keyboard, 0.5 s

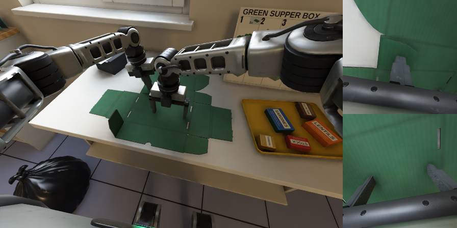R -8 412 348, 0 100 0, 97 0 -23, 109. L -96 404 490, 24 97 -6, 94 -24 -23, 0. Base. Camera 427, 0 77 64, 100 0 0

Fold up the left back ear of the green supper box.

R> r25 s1 L> a3 r28 s26 i2 j7
